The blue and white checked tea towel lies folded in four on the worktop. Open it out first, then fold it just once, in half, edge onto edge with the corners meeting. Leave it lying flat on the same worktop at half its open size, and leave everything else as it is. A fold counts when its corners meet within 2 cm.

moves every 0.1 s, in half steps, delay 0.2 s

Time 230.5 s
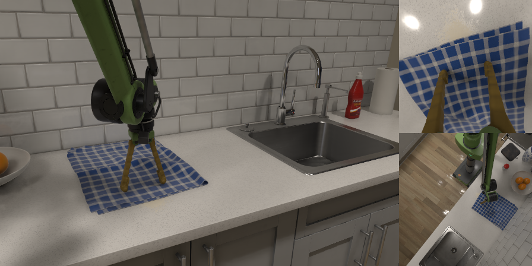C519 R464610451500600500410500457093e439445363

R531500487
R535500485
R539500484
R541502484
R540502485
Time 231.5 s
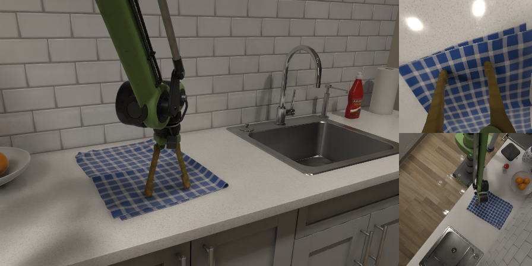C519 R484610444500600500410500456093e449445360

R537500484
R536500487
R525500492
R511500495
hold
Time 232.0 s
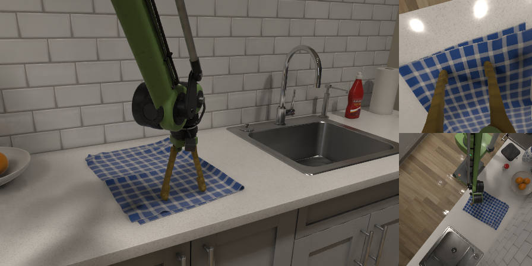C519 R493610441500600500410500456093e453445358

hold
hold
R497480499
R496462500
R484446494
R470440488
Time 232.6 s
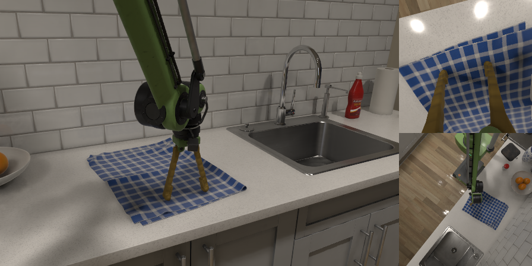C519 R494607441500600500410500457093e452443356

R443450474
R417464462500500500497
R407472458
R412474460
R429480468498498501500
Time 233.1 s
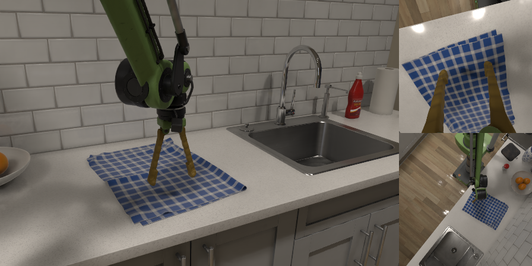C519 R480596434501600500410501457092e442433344

R449486478
R474492488
hold
hold
hold
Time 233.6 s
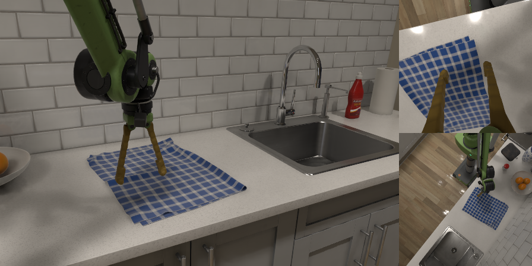C519 R467592428501600500410501456090e436430338

R489498510500510500500
R477500522500522500500
R463500538500534500500
R454500547500544500500
R446500555500552500500
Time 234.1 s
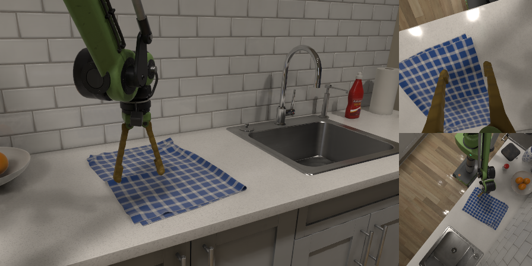C519 R464592432500600499406500466090e435431341

R446500557501554502500
R444500558503554501500
R444502558503554501500
R445502560501556502500
R445502560501556502500
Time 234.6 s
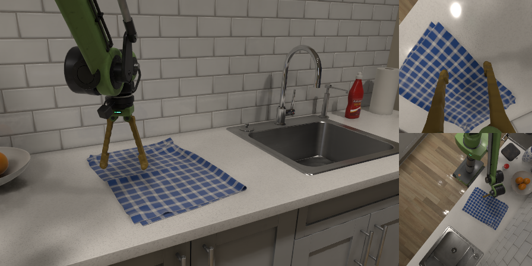C519 R450592447500600499401500514090e430435350

R445504562502554499500
R445504565502552499495
R442510577501550502500
R439512585501546502491
R441514584501542502500
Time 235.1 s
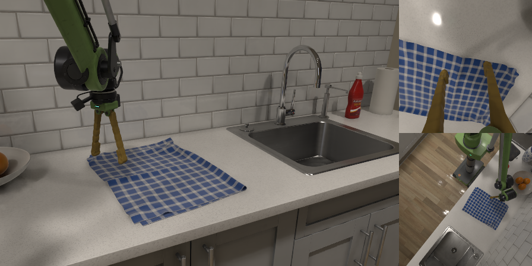C519 R435594464500600499421501561090e425442361

R443514581503540501497
R456512561502532499500
R469508542502522499500
R484502521
hold
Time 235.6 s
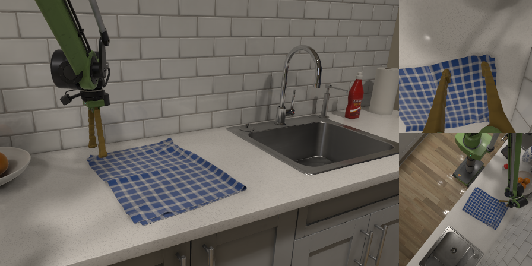C519 R422598485500600499447501585079e419453373

R497498499501500502500
hold
R499502498500500500489
R497510490
R497520484502498499470
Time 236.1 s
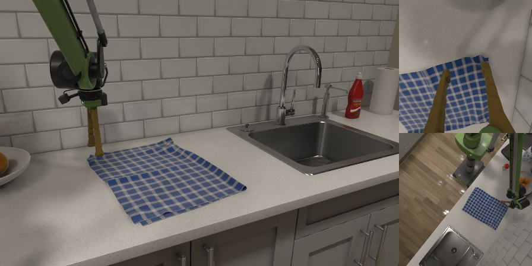C519 R420598486500600500449500586079e419453374

R496532478
R494538474500498500500
R494538483
R497530493
R498516496
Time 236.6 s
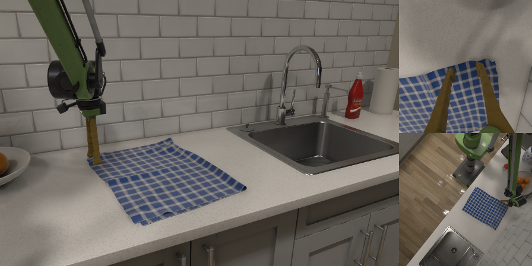C519 R420606482500600500448499585049e419455375

hold
hold
hold
hold
R497500499
hold
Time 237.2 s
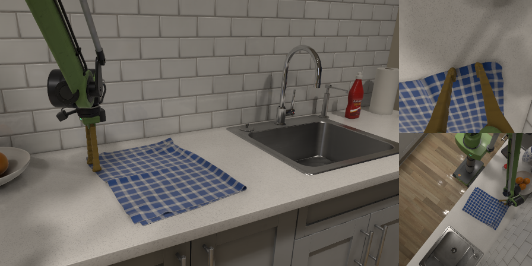C519 R420609481500600500448500585049e419456377

R497502499
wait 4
R497502499500500500492
R495502498
R495500498501500502490
R497502499501500502490
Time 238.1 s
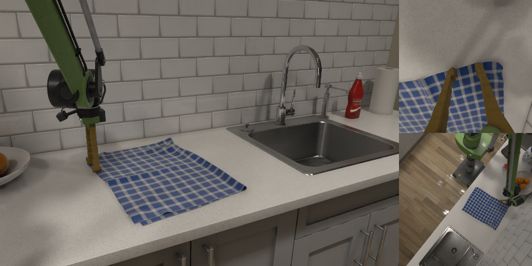C519 R420609481500600500447500585048e419456377

R500502500500500500490
R497502499500500500490
R496502500500500500490
R498502501502500499490
R498502501502500499490
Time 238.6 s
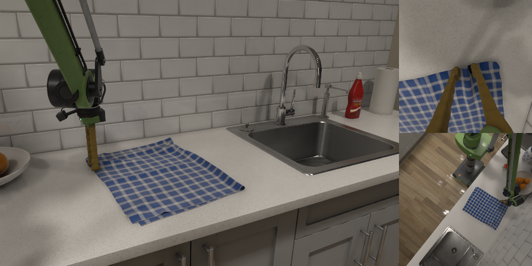C519 R420609481500600500447500585025e419456377

R497502499501500502490
R497502499501500502492
R497502499500500500494
hold
hold
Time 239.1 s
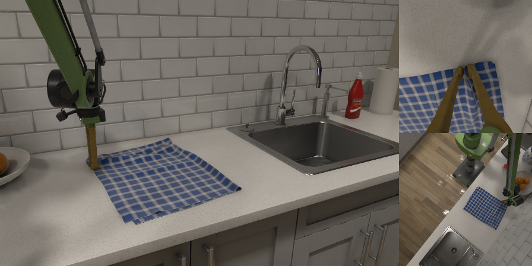C519 R420609481500600501447499585003e419456376

hold
hold
R500488500
R500476500
R502464499
R504458500
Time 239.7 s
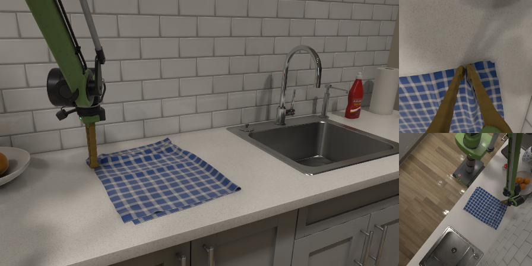C519 R420607481500600500447499585003e419454375

R504460500
R502468499
R499482498
hold
hold
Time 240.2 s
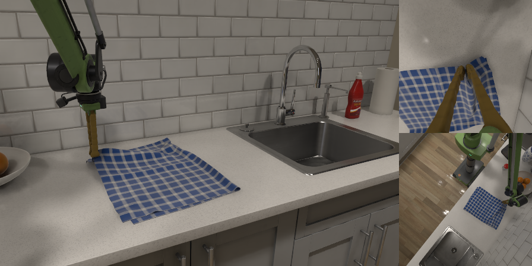C519 R421598481500600500447499585003e419450371

hold
hold
hold
R497510499
R497522499
R496532500
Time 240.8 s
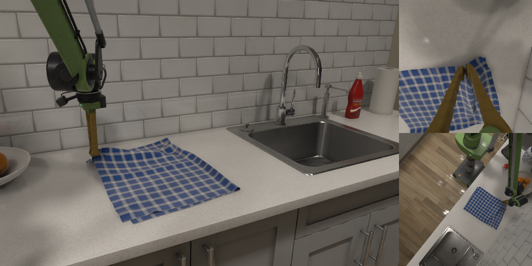C519 R421599481500600500447499585003e419451371

R496534500
R496530500
R496526500
R496514497
hold
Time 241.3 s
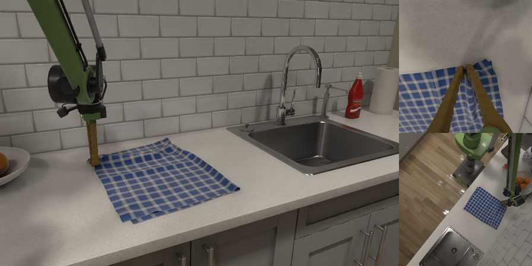C519 R420608481500600500447499585003e419455376

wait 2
R497500499
R497502499
R497506499
hold
R498502501500500500507
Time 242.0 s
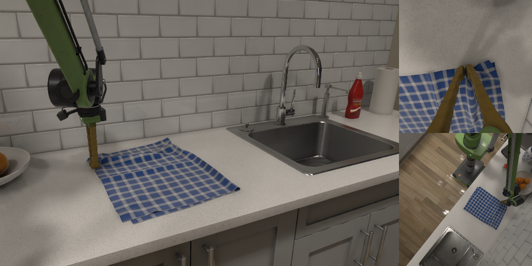C519 R420609481500600500447499585003e419456376

R497502499
R497500499500500500515
hold
R500500500500500500514
R499500498
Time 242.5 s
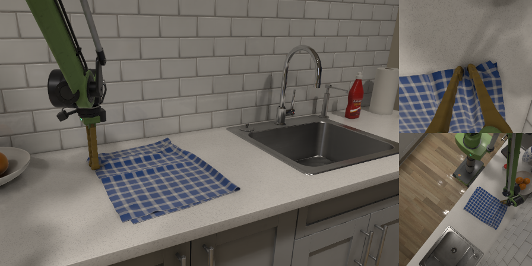C519 R420609481499600501447499585018e419456376

R497500499500500500514
hold
R498500501500500500514
R499500498
R498500496500500500512
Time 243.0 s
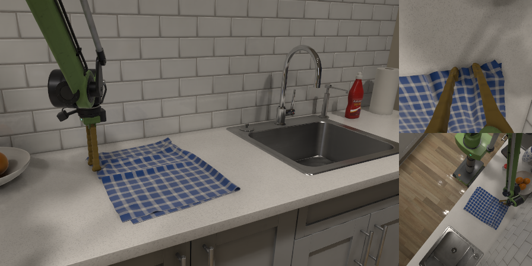C519 R420609481499600500447499585040e419456377

R497498499
hold
hold
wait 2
R499484498
R497466495500500500508
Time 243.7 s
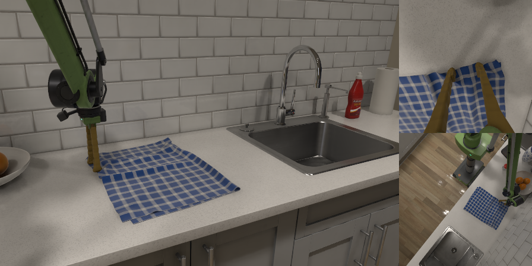C519 R420609481499600500447499585052e419456377

R499454479
R499452465500500500513
R501458464
R500470471
R499486485
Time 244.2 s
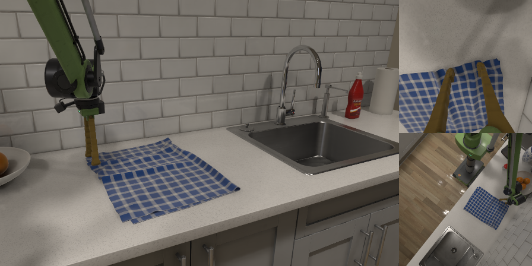C519 R420599476499600500447499585065e419448368

hold
hold
hold
R508496485
R522496467
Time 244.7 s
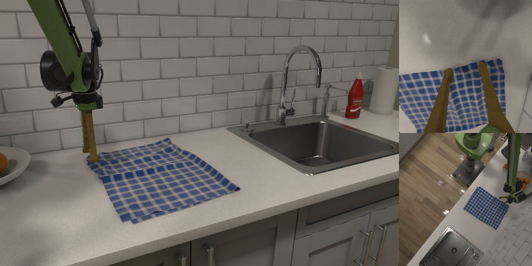C519 R421597473499600500447499585065e419446366

R540496445
R551496431
R559494420
R562494417
R562496417499500498500
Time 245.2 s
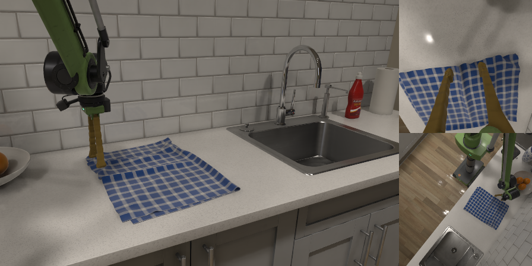C519 R432596458499600501447499585065e425439357

R560500418
R561504415
R562510417498502496500
R559512420498504496500
R555514425
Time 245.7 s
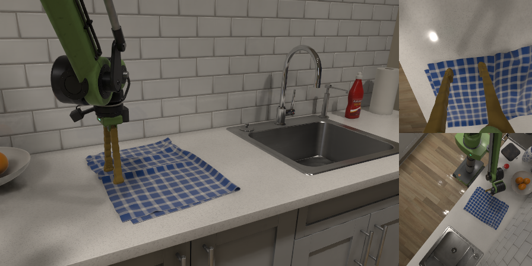C519 R450597436499600501448499585065e431433346

R543512442497502499500
R528508462497502499500
R513504481
hold
hold
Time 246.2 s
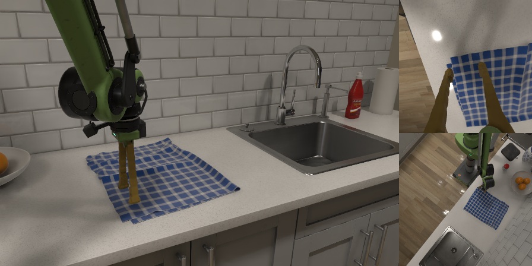C519 R460600422500600501450499586065e436431342

R498498501499500498500
R497498499499500498491
R490504494497500504500
R481512487495500507477
R476522483494498510500
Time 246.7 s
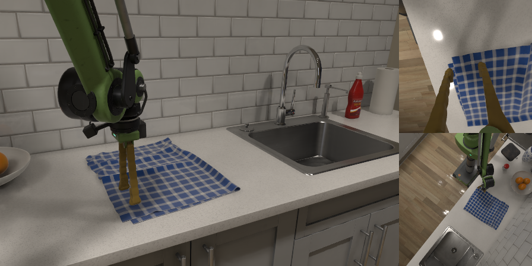C519 R459601421499600499450500586059e436431342

R473528480493498512500
R481530485494498510500
R490526494497500504500
R495514498
hold
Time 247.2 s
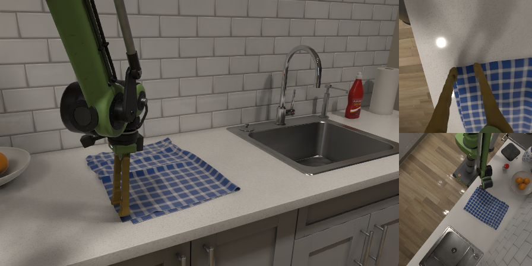C519 R455608418492600495449500586041e438435349

hold
hold
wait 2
R498500501
R497500499
R497500499
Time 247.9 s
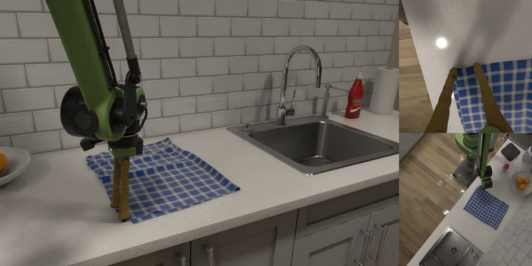C519 R455609418492599494449501586041e438436350

R497502499
hold
R497500499
R497500499
hold
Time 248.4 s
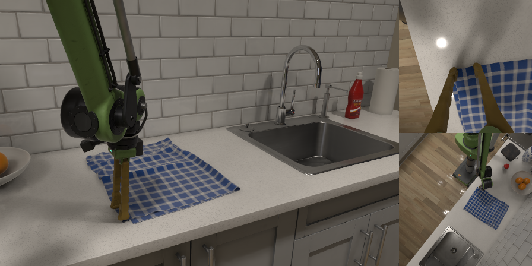C519 R455609418492600494449501586041e438436350

R497500499
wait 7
R497500499
hold
hold
hold
R497502499500500500493
hold
R497500499500500500490
hold
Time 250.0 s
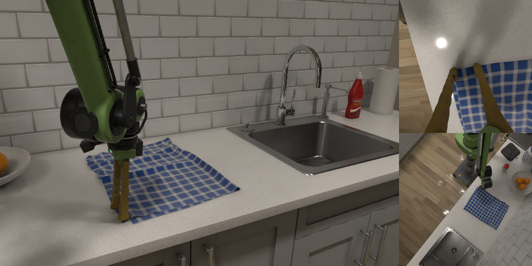C519 R455609418492600495449500586041e438436350

R497502499499500498490
R497502499499500498490
R497500499498500501490
R499500498498500501490
R498502501500500500491
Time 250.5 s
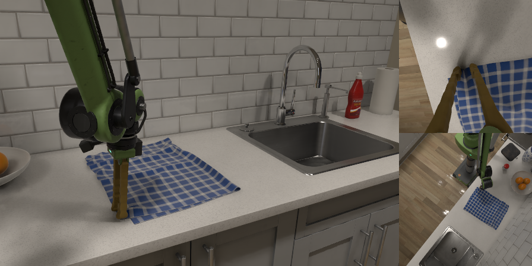C519 R454609418492599494449501586018e438436350

R497502499
R497500499500500500495
hold
hold
R497500499
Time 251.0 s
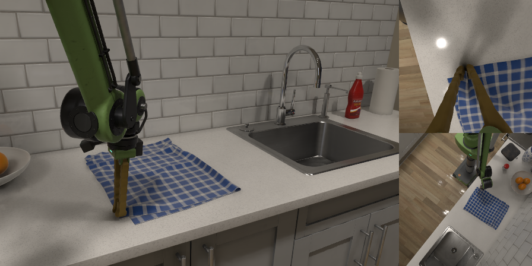C519 R455609418491599495449500586002e438436350

hold
hold
R500482500
R500466500
R500458500
R498462501
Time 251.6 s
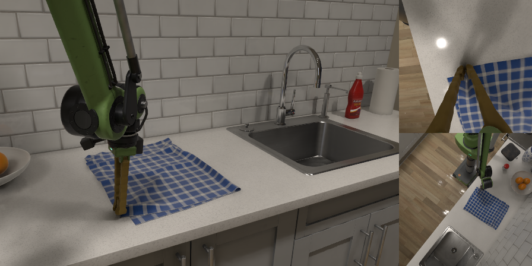C519 R455606418491599494449500586001e437434347

R498476501
hold
hold
hold
hold
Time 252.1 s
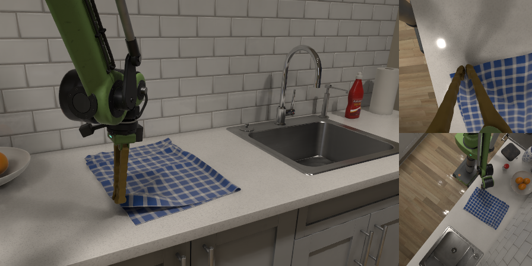C519 R455601418491599494449501586002e436432342

hold
hold
hold
hold
hold
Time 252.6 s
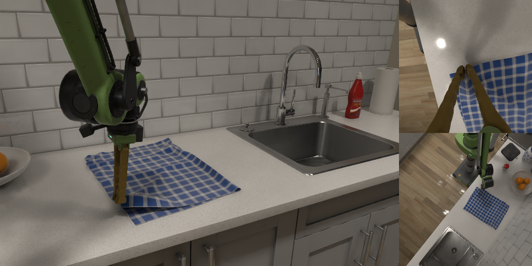C519 R455601418491599494449500586001e436432342

hold
hold
hold
hold
hold
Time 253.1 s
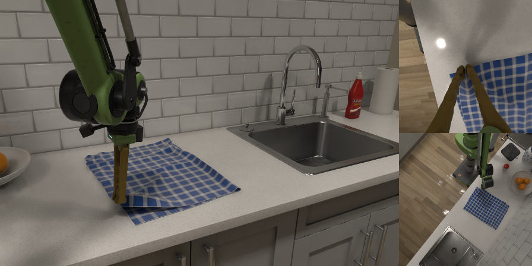C519 R455601418491599494449500586001e436432342

hold
hold
hold
hold
hold
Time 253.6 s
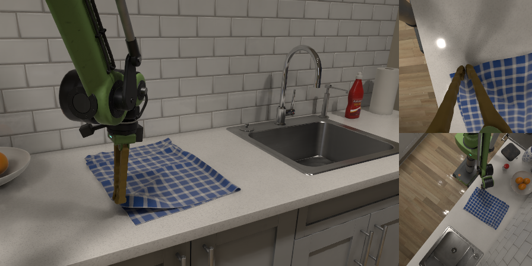C519 R455601418491599494449500586001e436432342

hold
hold
hold
hold
hold
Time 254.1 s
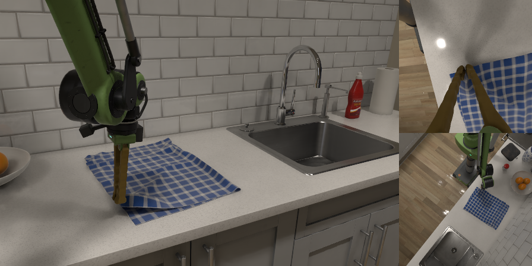C519 R455601418491599494449500586001e436432342

hold
hold
hold
hold
hold
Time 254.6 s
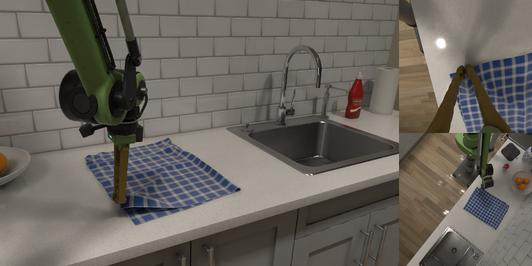C519 R455601418491599494449500586002e436432342

hold
R499500498496500495500
R501500497489500492500
R503504496481500489500
R504506494475500485500
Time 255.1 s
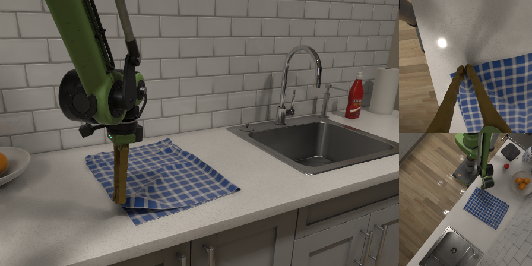C519 R455601418494599491449505586001e436432344

R505506496472500483500
R505504496469500482500
R505504493469500482500
R504506494470498483500
R502510495
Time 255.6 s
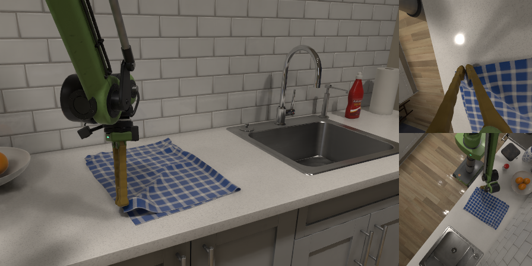C519 R457603416509594466452534581002e433439356

R501514497499500498500
R500514496512500507500
R497514499522500514500
R496512502528500516500
R496506500531500518500
